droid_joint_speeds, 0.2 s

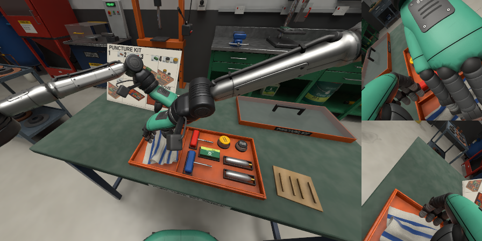R joints 136 25 -124 121 93 -25 23, 397 64 937, 5 1 -100, 33 94 2, 66, tips 15 6 124, 21 87 125, 4 87 125, -13 87 121, -28 89 109. L joints 96 38 -85 88 119 -70 -58, 500 43 937, 0 -3 -100, 22 97 -3, 66, tips 15 -6 125, 21 -88 125, 4 -88 125, -12 -88 122, -27 -87 109. Torso joints 211. Base. Head 0 34. Camera 160 0 1264, 72 0 -69, 0 -100 0

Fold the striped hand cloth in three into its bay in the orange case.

[0.00, 0.00, 0.00, 0.00, 0.01, 0.00, -0.01, 0.33, 0.000, 0.010, 0.000, 0.000, -0.006, 0.000, 0.000, -0.006, 0.000, 0.000, -0.005, 0.000, 0.000, -0.008, 0.003, 0.00, -0.01, 0.00, -0.01, 0.00, 0.00, 0.00, 0.31, 0.000, -0.005, 0.000, 0.000, 0.007, 0.000, 0.000, 0.000, 0.000, 0.000, 0.000, 0.000, -0.001, -0.005, 0.000, 0.000, 0.000, 0.000, 0.00, 0.00, 0.00]
